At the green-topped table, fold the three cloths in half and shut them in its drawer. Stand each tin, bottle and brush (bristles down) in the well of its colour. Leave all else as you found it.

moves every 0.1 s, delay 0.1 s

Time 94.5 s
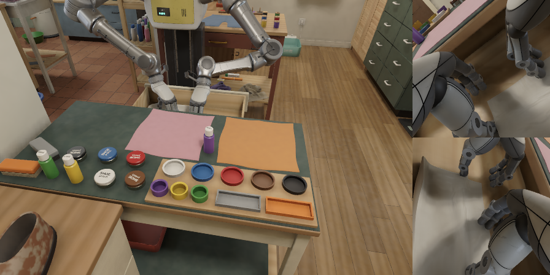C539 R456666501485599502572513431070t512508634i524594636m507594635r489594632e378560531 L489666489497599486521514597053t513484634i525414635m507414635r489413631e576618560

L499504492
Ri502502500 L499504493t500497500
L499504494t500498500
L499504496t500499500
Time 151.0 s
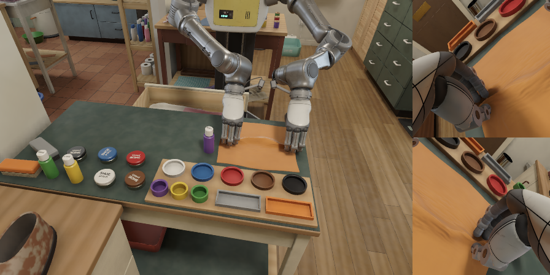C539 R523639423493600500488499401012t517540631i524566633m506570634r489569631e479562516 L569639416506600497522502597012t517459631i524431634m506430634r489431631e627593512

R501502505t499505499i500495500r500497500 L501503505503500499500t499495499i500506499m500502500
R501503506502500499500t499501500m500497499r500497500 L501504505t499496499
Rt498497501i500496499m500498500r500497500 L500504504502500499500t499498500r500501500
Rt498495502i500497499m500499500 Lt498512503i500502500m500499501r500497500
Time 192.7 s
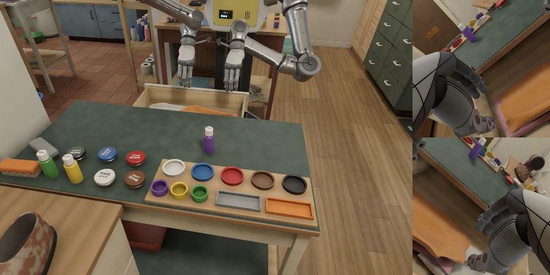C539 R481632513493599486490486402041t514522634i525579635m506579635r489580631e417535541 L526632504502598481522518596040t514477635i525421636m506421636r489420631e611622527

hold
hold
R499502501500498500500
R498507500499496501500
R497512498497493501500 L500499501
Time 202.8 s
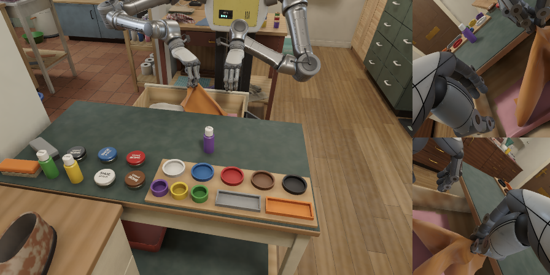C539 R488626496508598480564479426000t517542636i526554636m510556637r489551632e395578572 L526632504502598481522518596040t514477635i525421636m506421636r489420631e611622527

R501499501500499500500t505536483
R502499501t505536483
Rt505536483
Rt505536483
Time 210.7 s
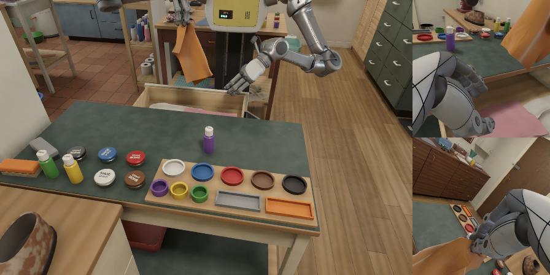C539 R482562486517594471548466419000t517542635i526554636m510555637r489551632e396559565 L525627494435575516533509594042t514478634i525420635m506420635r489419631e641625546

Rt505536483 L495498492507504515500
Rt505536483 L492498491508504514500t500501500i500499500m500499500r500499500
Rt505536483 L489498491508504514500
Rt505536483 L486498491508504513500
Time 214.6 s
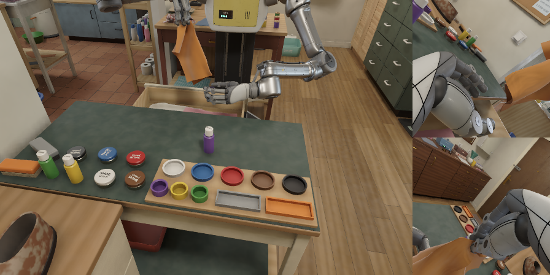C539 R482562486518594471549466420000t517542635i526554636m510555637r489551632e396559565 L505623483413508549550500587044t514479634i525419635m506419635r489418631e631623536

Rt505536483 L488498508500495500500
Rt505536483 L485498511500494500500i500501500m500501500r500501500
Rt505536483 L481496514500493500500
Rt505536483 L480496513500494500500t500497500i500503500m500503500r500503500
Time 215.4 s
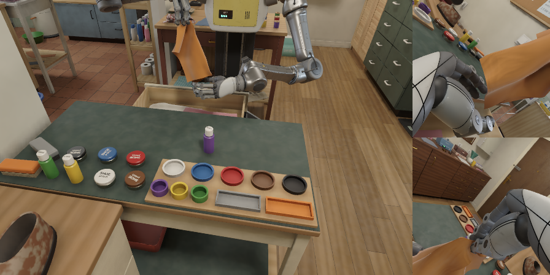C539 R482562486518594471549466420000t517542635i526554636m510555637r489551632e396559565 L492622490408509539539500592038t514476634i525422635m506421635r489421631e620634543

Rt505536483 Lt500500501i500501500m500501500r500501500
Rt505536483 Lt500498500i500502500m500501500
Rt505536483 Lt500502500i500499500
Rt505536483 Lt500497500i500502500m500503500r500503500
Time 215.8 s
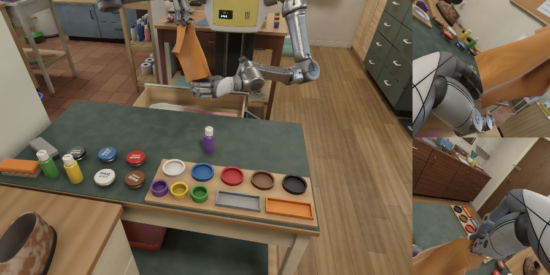C539 R482562486518594471549466420000t517542635i526554636m510555637r489551632e396559565 L491622490408509539539500592034t515474634i525424635m506423635r489423631e618635544

Rt505536483 Lt501496500i500504500m500505500r500505500
Rt505536483 Lm500505500r500505500
Rt505536483 Lt500499500i499500500m500501500r500504500
Rt505536483 Lt500494499i500502500m500501500r500502500
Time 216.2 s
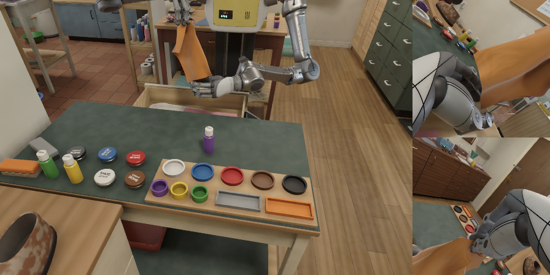C539 R482562486518594471549466420000t517542635i526554636m510555637r489551632e396559565 L491622490408509539539500592026t515470634i525428635m506428635r489428631e618635544

Rt505536483 Lt500500501i500501500m500501500
Rt505536483 Lt500498500
Rt505536483 Lt500494498i500504499m500503499
Rt505536483 Lt500497500i500502500m500503500r500503500
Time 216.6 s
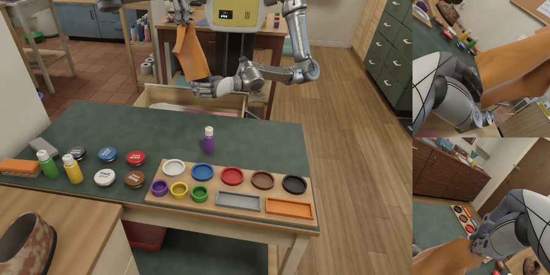C539 R482562486518594471549466420000t517542635i526554636m510555637r489551632e396559565 L491622490408508539539500592023t515468634i525429635m506429635r489429631e618635544

Rt505536483 Lt500497500i500504500m500504500r500505500
Rt505536483 Lm500504500
Rt505536483 Lt500501500i500499500m501500500
Rt505536483 Lt500493498i500503499m500502499
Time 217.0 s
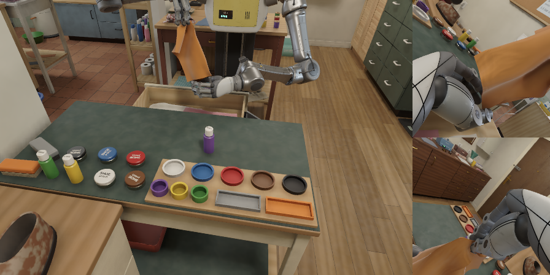C539 R482562486518594471549466420000t517542635i526554636m510555637r489551632e396559565 L491622490408508539539500592015t516464634i525433635m506434635r489434631e618635544

Rt505536483 Lt500501500i500501500m500501500
Rt505536483 Lt499500500i500499500m499500500
Rt505536483 Lt500495499i500502500m500501500r500504500
Rt505536483 Lt501486496i499507498m500503499
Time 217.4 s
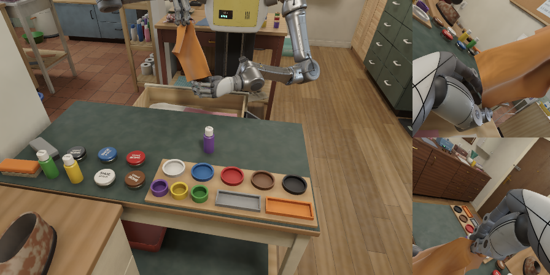C539 R482562486518594471549466420000t517542635i526554636m510556637r489551632e396559565 L491622490408508539539500592014t516464634i525433635m506434635r489434631e618635544

Rt505536483 Lt501486496i499508498m500504499
Rt505536483 Lt499507502i500498501m500499501r500497500
Rt505536483 Lt498508503m500498501r500499500
Rt505536483 Lt499504501i500499500m500499500r500503500
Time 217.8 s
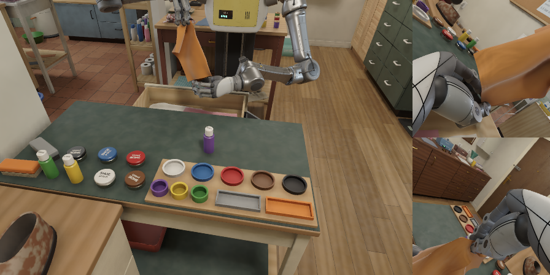C539 R482562486518594471549466420000t517542635i526554636m510556637r489551632e396559565 L491622490408509539539500592005t517458633i524437635m506436635r489436631e618635544

Rt505536483 Lt499504501i501500500m500499500r500499500
Rt505536483 Lt500499501i500502501m500503501r500502500
Rt505536483 Lt500499501i500502501m500504501
Rt505536483 Li500504500
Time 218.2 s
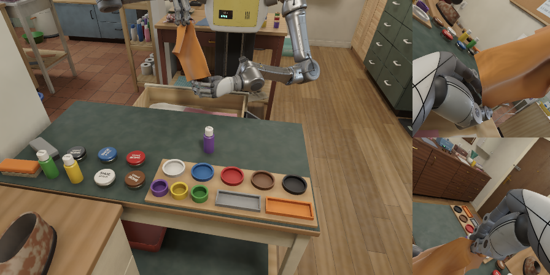C539 R482562486518594471549466420000t517542635i526554636m510556637r489551632e396559565 L491622490408509539539500592009t517461634i525436636m506436636r489437631e618635544

Rt505536483 Lt500495499m500502499r500504500
Rt505536483 Lt500499500m500502500r500501500
Rt505536483 Lt501497500i500504500m500505500r500504500
Rt505536483 Lt500497500i500504500r500505500
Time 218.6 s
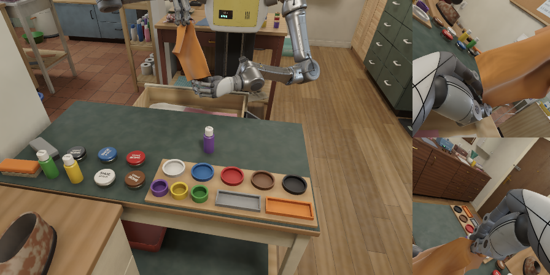C539 R482562486518594471549466420000t517542635i526554636m510556637r489551632e396559565 L491622490408509539539500592002t517458634i525440635m506440635r489440631e618635544

Rt505536483 Lt501496500i500505500m500506500
Rt505536483 Lt501496500i500505500m500506500r500505500
Rt505536483 Lt501495500i500506499r500504500
Rt505536483 Lt501494499i499507498
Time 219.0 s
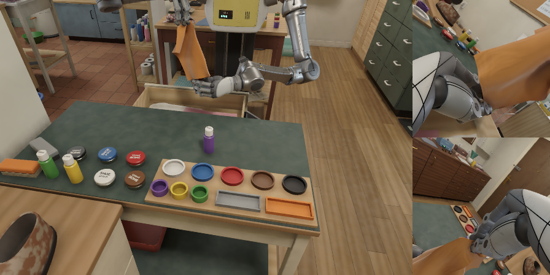C539 R482562486518594471549466420000t517542635i526554636m510556637r489551632e396559565 L491622490408509539539500592000t517457635i526443637m506447636r489446632e618635544

Rt505536483 Lt501489496i498508497m500504498
Rt505536483 Lt503477491i496514495m499507496
Rt505536483 Lt504467484i494520491m499510494
Rt505536483 Lt504466484i494520491m499510494
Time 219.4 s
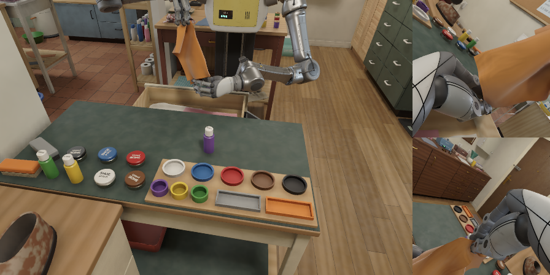C539 R482562486518594471549466420000t517542635i526554636m510556637r489551632e396559565 L491622490408509539539500592000t517456635i526444636m506448636r489449632e618635544

Rt505536483 Lt504468484
Rt505536483 Lt504469484
Rt505536483 Lt504469485
Rt505536483 Lt504470485
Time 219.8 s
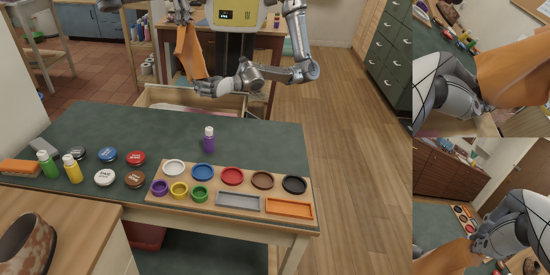C539 R482562486518594471549466420000t517542635i526554636m510556637r489551632e396559565 L491622490408509539539500592000t518452634i527445636m506453633r489449632e618635544

Rt505536483 Lt504470485m500505497
Rt505536483 Lt504470485
Rt505536483 Lt504470485
Rt505536483 Lt504470485
R500500501t505536483 L502497501500500499500t504470485
R496503502501501499500t505536483 L506494501499499498500t504470485
R491506503503503497500t505536483 L510490500499499497500t504470485
R486510504505504496500t505536483 L514486499498499495500t504470485
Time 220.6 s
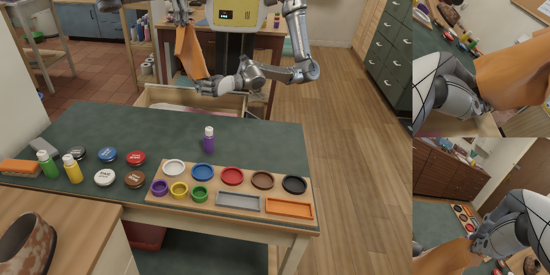C539 R481563486519594472547466419000t517542635i526554636m510556637r489551632e395560566 L492620490408511538538500592000t518452634i527444636m506453633r489449632e619635544

R482513504506505495500t505536483 L517482498497498493500t504470485
R480516504507506495500t505536483 L521479498497498492500t504470485
R478517505508506495500t505536483 L522476498497498492500t504470485
R479517505508506494500t505536483 L521475498496498492500t504470485
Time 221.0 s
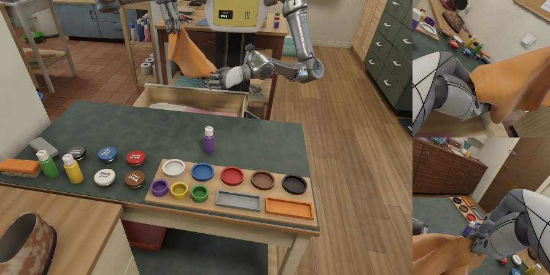C539 R473569488524595479538471412000t517542635i526554636m510556637r489551632e392562572 L500613489409522535535500594000t518452634i527444636m506453633r489449632e623633544

R481518504508507494500t505536483 L519475498496498492500t503470485
R485519504508506494500t505536483 L516474498497498491500t503470485
R490519503507505493500t505536483 L513474498496498491500t503471485
R494517502505504491500t505536483 L510476500495498490500t503471485
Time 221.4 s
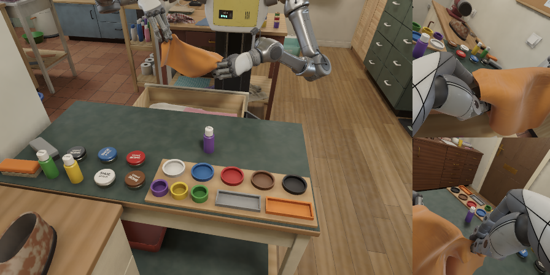C539 R465578490531594488528479406000t517542635i526554636m510555637r489551632e389565580 L507603487411535530532500595000t518451634i527444636m506453633r489449632e628628539

R497516502504504490500t505536483 L506476501495498490500t503471485
R499516502504504490500t505536483 L504475501495498490500t503471485
R500516501504503490500t505536483 L503474501495498490500t503471485
R502517501504503489500t505536483 L503474501495498490500t503471485
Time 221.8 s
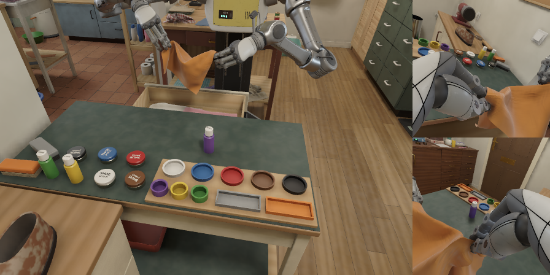C539 R464585490544589492520481404000t517542635i525554636m510555637r489551632e388571585 L509594487416550524529503596000t518451634i527444636m506453633r489449632e629620531

R503518501505503489500t505536483 L503474500495498490500t503471485
R504518501505503490500t505536483 L503473501495498490500t503471485
R504517501504503490500t505536483 L503474501495498490500t503471485
R504518501504503489500t505536483 L502474502495498490500t503471486
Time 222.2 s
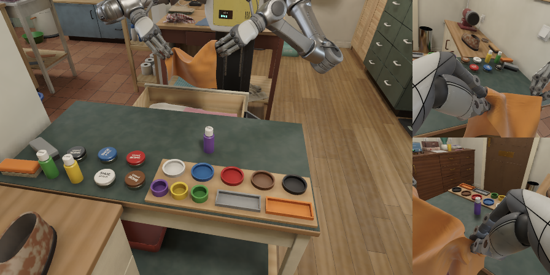C539 R466592490557582496513486402000t517542635i525554636m510555637r489551632e389579587 L511584487424563517526505596000t518451634i527444636m506453633r489449632e627608521

R503517501504503490500t505536483 L502475501495498490500t503471486
R503515501503503491500t505536483 L502477501496498491500t503472486
R503512501503503493500t505536483 L502481501497499493500t503472485
R503509501502502495500t505536483 L502486501498499495500t503472485
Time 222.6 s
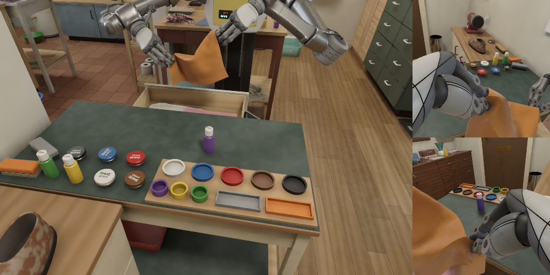C539 R467599491568573497507490401000t517542635i525554636m510555637r489551632e391587590 L511575486433573511524508597000t518450634i527443637m506453633r489449632e624595512

R502504501501501497500t505536483 L502492501498499497500t503472485
Rt505535483 L502496501t503472486
R501499501t505535483 L502498501500500499500t503472486
Rt505536483 Lt503472486
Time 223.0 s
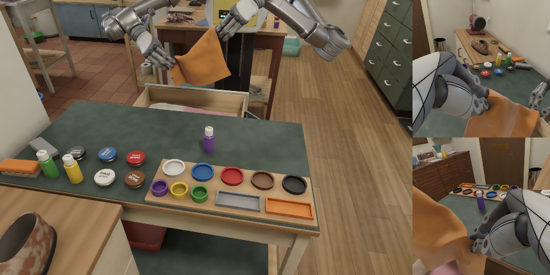C539 R467601491571570497505491401000t517542635i525554636m510555637r489551632e391590592 L512572486436576508524509597000t519450634i527443637m506454633r489449632e623589509

Rt505535483 Lt503472486
Rt505535483 Lt503472485
Rt505535483 L501499501t503472485
Rt505535483 Lt503472486
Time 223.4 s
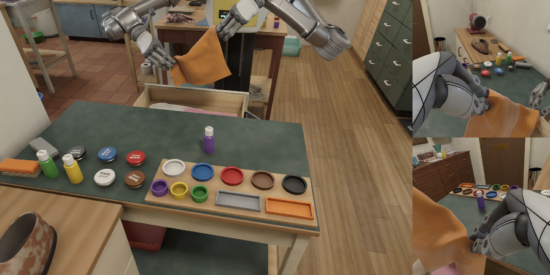C539 R467601491571570497505491401000t517542635i525554636m510555637r489551632e391590591 L512572486436576509524509597000t519450634i527443637m506454633r489449632e623589509

Rt505535483 Lt503472486
Rt505535483 Lt503472486
Rt505535483 Lt503472486
Rt505535483 Lt503472485
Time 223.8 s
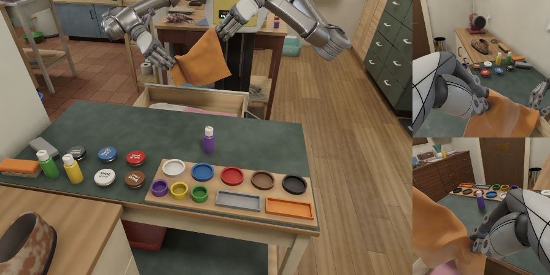C539 R467601491571570497505491401000t517542635i525554636m510555637r489551632e391590591 L512572486436576509524509597000t519450634i527443637m506454633r489449632e623589509

Rt505535483 Lt503472485
Rt505535483 Lt503472486
Rt505535483 Lt503472486
Rt505535483 Lt503472486
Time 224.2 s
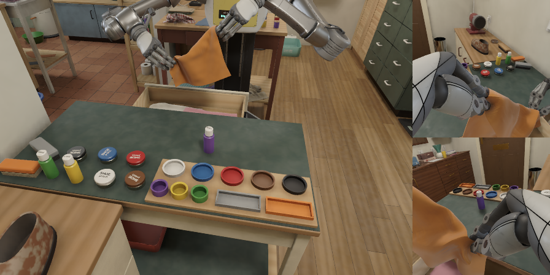C539 R467601491571570497505491401000t517542635i525554636m510555637r489551632e391590591 L512572486436576509524509597000t519450634i527443637m506454633r489449632e623589509

Rt505535483 Lt503472485
Rt505535483 Lt503472485
Rt505535483 Lt503472486
Rt505535483 Lt503472486
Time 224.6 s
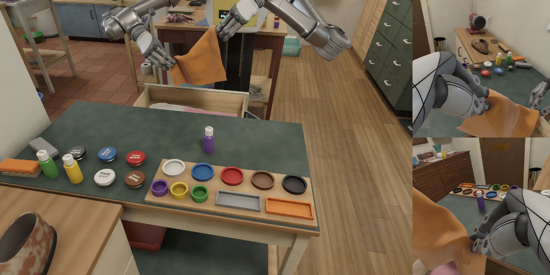C539 R467601491571570497505491401000t517542635i525554636m510555637r489551632e391590591 L512572486436576509524509597000t519450634i527443637m506454633r489449632e623589509

Rt505535483 Lt503472486
Rt505535483 Lt503472485
Rt505535483 Lt503472485
Rt505535483 Lt503472486
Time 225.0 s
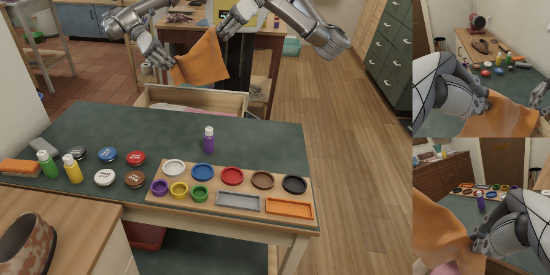C539 R467601491571570497505491401000t517542635i525554636m510555637r489551632e391590591 L512572486436576509524509597000t519450634i527443637m506454633r489449632e623589509

Rt505535483 Lt503472486
Rt505535483 Lt503472486
Rt505535483 Lt503472486
Rt505535483 Lt503472485
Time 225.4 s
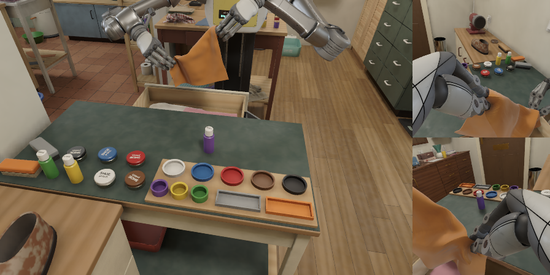C539 R467601491571570497505491401000t517542635i525554636m510555637r489551632e391590591 L512572486436576509524509597000t519450634i527443637m506454633r489449632e623589509

Rt505535483 Lt503472485
Rt505535483 Lt503472486
Rt505535483 Lt503472486
Rt505535483 Lt503472486
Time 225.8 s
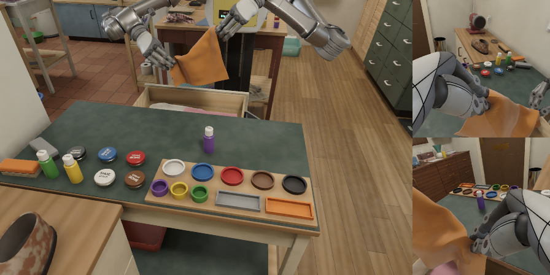C539 R467601491571570497505491401000t517542635i525554636m510555637r489551632e391590591 L512572486436576509524509597000t519450634i527443637m506454633r489449632e623589509

Rt505535483 Lt503472485
Rt505535483 Lt503472485
Rt504533485i495482492m496489494r500501500 Lt503472486
R499498501t502519492i497492496m497496496r500506500 Lt503472486
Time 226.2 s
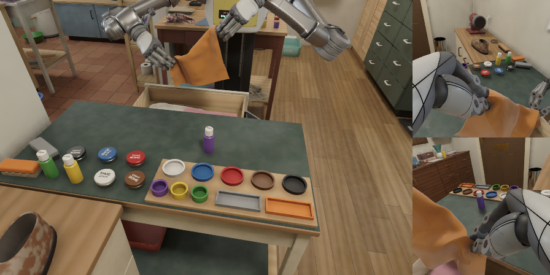C539 R467601491571570497505491401000t517542635i525554636m509555637r489551632e391590591 L512572486436576509524509597000t519450634i527443637m506454633r489449632e623589509

R497497502t501508497i499498499m498498498r500505500 Lt503472486
R496498502t500499499i500507501m499504499r500508500 Lt503472485
R495499502500500499500t500502499i500501499m499501499r500503500 Lt503472485
R492501502501501496500t500498499i500505499m499505499r500505500 L500498501499500497500t503472486
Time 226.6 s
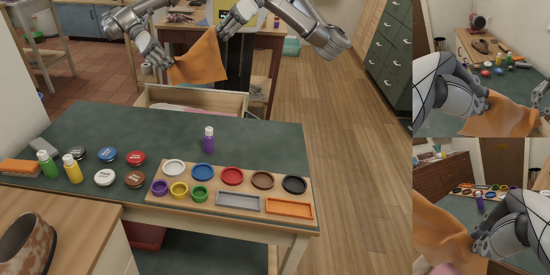C539 R466601491571570497505491401000t517542635i525559636m506557635r489558631e391590592 L512572486436576509524509597000t519450634i527443637m506454633r489449632e623589509

R488504503502502492500t500499500i500501499m500502500r500501500 L500497501498499494500t503472486
R485506504503503489500t499495500i500505500m500505500r500504500 L499495502497498491500t503472486
R483509504504504487500t499497500i500502500 L498495502496498488500t503472486
R484511504504505485500t499494500i500505500m500506500r500506500 L497494502495498486500t503472486
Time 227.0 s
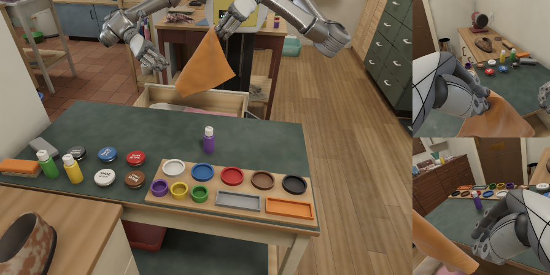C539 R460602492579561497501494400006t517540634i525562635m506562635r489562631e392594597 L512571486444583505523509597000t519450634i527443637m506454633r489449632e621584507

R487514504504505485500t500498500i500502500m500502500r500503500 L497494502495498484500t503472486
R491517504502504485500t499495500i500505500m500504500r500505500 L498494503495498484500t503473486
R495520503500504485500t499493500i500507500m500506500r500506500 L498493503495498484500t503473486e480466491
R500523503499505485500t498490500i500509500m500510500r500509500 L498494502494498484500t503473486e483462492
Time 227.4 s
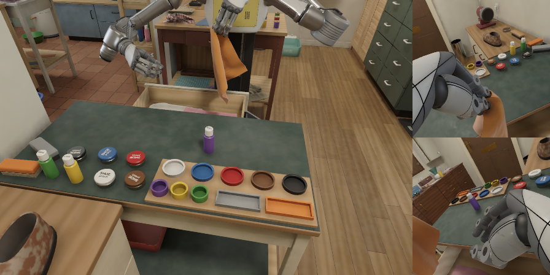C539 R455608493590542494494499400016t516535634i525567635m506566635r489567631e396605604 L511570487464593498522511597000t519449634i527443637m506454633r489449632e613571502

R503524503499505486500t498490500i500510500m500511500r500510500e529542512 L497494502494498484500t503473486e484457493
R504523503499505487500t498489500i500511500m500511500r500511500e537547508 L497495502495498484500t503473486e484454496
R504518502499504489500t499492500i500509500m500508500r500509500e540543504 L497493502495498484500t503473486e483452498
R504514502499502492500e534534500 L498494502495498484500t503473486e482454501
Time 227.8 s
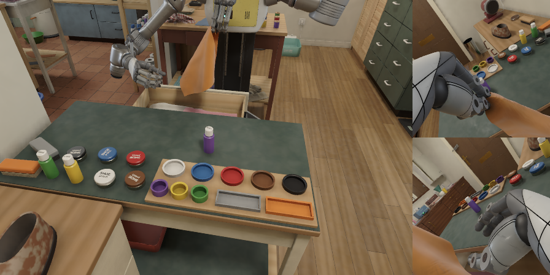C539 R456617494596523487487500401042t514522634i525580635m506580635r489580631e408623609 L510568487487599489522514597000t519449633i528443637m506454633r489449632e606554499

R503508501499501496500e523521498 L498494502495498484500t503473486e480456503
R502503501500501498500e511509498 L497495503495498484500t503473486e478457505
L497495503495498484500t503473486e476459507
L497495502495498485500t503473486e476462509
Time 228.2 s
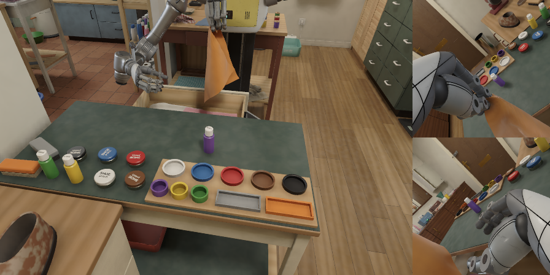C539 R456620494597517485485500401048t513519634i525583635m506583635r489584631e419633610 L510566487511598482523515596000t519449633i528443637m506454633r489449632e598535500

L497496502495498485500t503473486e475463511
L498496502495498487500t503473486e477467512
L498496502496498489500t503473486e480472512
L499497501497499492500t503473486e485479510
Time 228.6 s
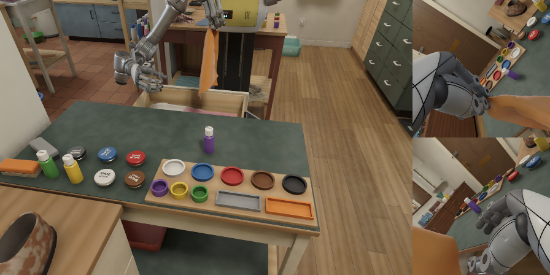C539 R456620494597517485485500401048t513519634i525583635m506583635r489584631e419632610 L509565487531592476523517596000t519449633i528442637m506454633r489449632e588519504

L500498501498500495500t503473486
Lt503473486
Lt503473486
Lt503473486
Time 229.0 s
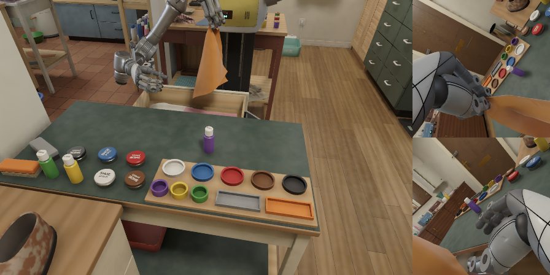C539 R456620494597517485485500401048t513519634i525583635m506583635r489584631e419632610 L509564487537589474524518596000t519449633i528442637m506454633r489449632e584513507

Lt503473486
Lt503473486
Lt503473486
Lt503473486
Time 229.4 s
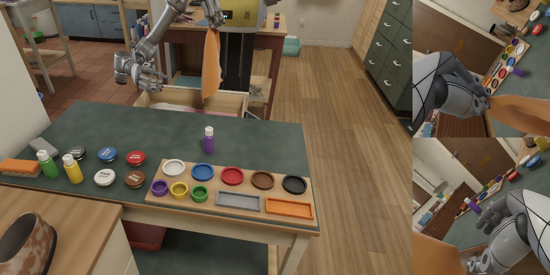C539 R456620494597517485485500401048t513519634i525583635m506583635r489584631e419632610 L509564487537589474524518596000t519449633i528442637m506454633r489449632e584513507

Lt503473486
Lt503473486
Lt503473486
Lt503473486
